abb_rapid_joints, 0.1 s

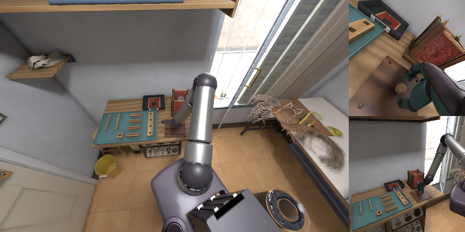R joints 37 65 21 111 27 -36 -34, 505 -148 61, 0 0 -100, 88 -47 0, 50, tips 15 14 124, 24 79 126, 6 79 126, -10 40 66, -21 39 59. Torso joints 833. Camera 9 118 912, 54 -28 -79, -46 -89 0
MoveAbsJ [37.0,64.7,20.9,111.1,26.6,-35.8,-33.8], vmax, fine, tool0;
g_MoveTo 50.3;
Set_thumb [15.3,13.9,124.3];
Set_index [23.9,79.2,125.9];
Set_middle [6.4,79.2,125.6];
Set_ring [-9.7,40.5,65.7];
Set_little [-21.1,38.8,59.5];
Set_torso [833.5];

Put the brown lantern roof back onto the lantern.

MoveAbsJ [37.8,68.5,21.5,109.2,24.9,-37.6,-34.1], vmax, fine, tool0;
g_MoveTo 50.4;
Set_thumb [15.4,14.0,124.3];
Set_index [24.7,78.8,125.7];
Set_middle [6.4,78.6,125.5];
Set_ring [-9.8,40.4,65.1];
Set_little [-20.9,38.8,59.5];
